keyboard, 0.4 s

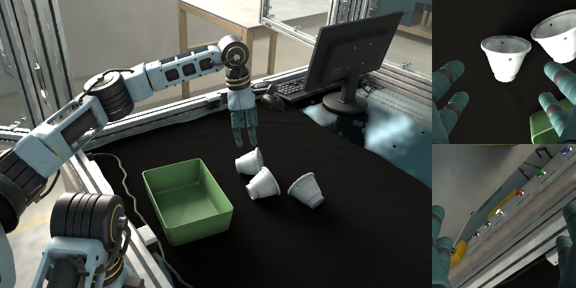R -149 549 336, 0 100 0, 20 0 98, 112, tips 19 -66 131, 19 66 131, -19 66 131, -19 -66 131. L 84 539 887, 20 98 -2, -13 0 -99, 78, tips 19 47 131, 19 -47 131, -19 -47 131, -19 47 131. Camera 673, 0 55 84, 100 0 0

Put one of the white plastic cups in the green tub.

L> f1
